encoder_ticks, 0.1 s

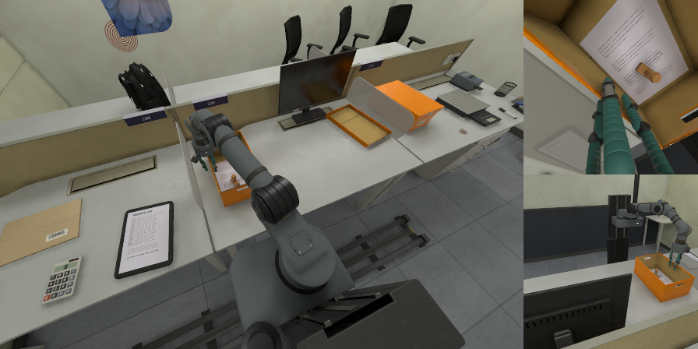R joints -9 -9 73 52 -17 64 -2, 689 171 128, 0 0 -100, 3 -100 0, 46. Torso joints 855. Base. Camera 8 142 929, 54 -21 -81, -37 -93 0
1949,1951,2884,2639,1851,2772,2029,46,855,0,0,2048

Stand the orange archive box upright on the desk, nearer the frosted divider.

1949,1951,2884,2639,1851,2772,2029,50,855,0,0,2048
